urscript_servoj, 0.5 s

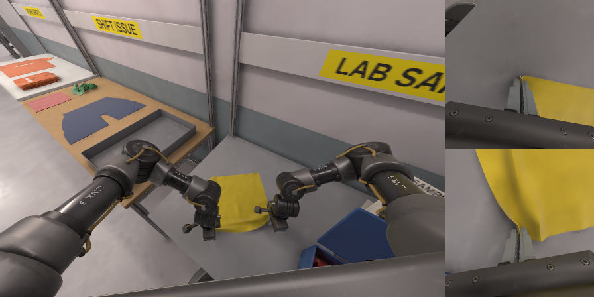R joints 67 37 -118 118 -59 -38 75, 327 -251 813, 4 0 -100, 100 1 4, 4. L joints 72 -4 -124 104 -63 -27 107, 322 29 814, 4 0 -100, 100 0 4, 3. Torso joints 851. Base. Head -6 47. Camera 128 -7 1547, 68 -7 -73, -10 -100 0
servoj([1.1671, 0.6494, -2.0578, 2.0680, -1.0285, -0.6580, 1.3109]) # right
rq_move(245) # right
servoj([1.2553, -0.0665, -2.1597, 1.8077, -1.0978, -0.4680, 1.8669]) # left
rq_move(249) # left
set_torso([0.851])
set_base([0.000, 0.000, 0.0000])
set_head([-0.0985, 0.8189])

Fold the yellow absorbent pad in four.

servoj([1.1638, 0.6512, -2.0534, 2.0440, -1.0161, -0.6459, 1.2887]) # right
rq_move(241) # right
servoj([1.2569, -0.0633, -2.1574, 1.7954, -1.0923, -0.4595, 1.8507]) # left
rq_move(244) # left
set_base([0.000, 0.000, 0.0001])
